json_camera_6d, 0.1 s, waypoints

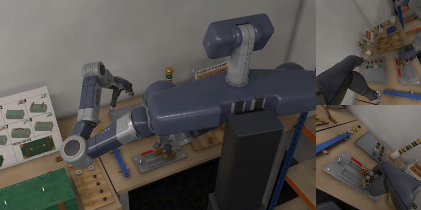R 35 209 1720, 0 75 66, -43 -60 68, 3, tips 15 34 124, 16 60 125, 7 45 63, -10 42 56, -22 42 51. L -146 -16 1594, 0 75 66, -62 52 -59, 96, tips 15 12 123, 21 -106 124, 4 -106 125, -13 -107 122, -28 -104 102. Base. Camera 2147, 0 -75 -66
{"right": {"position": [0.035, 0.209, 1.720], "rotation": [-0.902, 0.285, -0.323, -0.431, -0.597, 0.677], "gripper": 0.003, "thumb": [0.015, 0.034, 0.124], "index": [0.016, 0.060, 0.125], "middle": [0.007, 0.045, 0.063], "ring": [-0.010, 0.042, 0.056], "little": [-0.022, 0.042, 0.051]}, "left": {"position": [-0.146, -0.016, 1.594], "rotation": [0.787, 0.407, -0.464, -0.617, 0.517, -0.594], "gripper": 0.096, "thumb": [0.015, 0.012, 0.123], "index": [0.021, -0.106, 0.124], "middle": [0.004, -0.106, 0.125], "ring": [-0.013, -0.107, 0.122], "little": [-0.028, -0.104, 0.102]}, "base": [0.000, 0.000, 0.000]}

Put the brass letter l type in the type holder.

{"right": {"position": [0.038, 0.211, 1.724], "rotation": [-0.912, 0.263, -0.314, -0.409, -0.625, 0.665], "gripper": 0.000, "thumb": [0.016, 0.049, 0.119], "index": [0.018, 0.047, 0.121], "middle": [0.007, 0.044, 0.063], "ring": [-0.011, 0.042, 0.056], "little": [-0.021, 0.041, 0.052]}, "left": {"position": [-0.146, -0.016, 1.594], "rotation": [0.787, 0.407, -0.464, -0.617, 0.517, -0.594], "gripper": 0.096, "thumb": [0.015, 0.012, 0.123], "index": [0.021, -0.106, 0.124], "middle": [0.004, -0.106, 0.125], "ring": [-0.013, -0.107, 0.122], "little": [-0.028, -0.104, 0.102]}, "base": [0.000, 0.000, 0.000]}
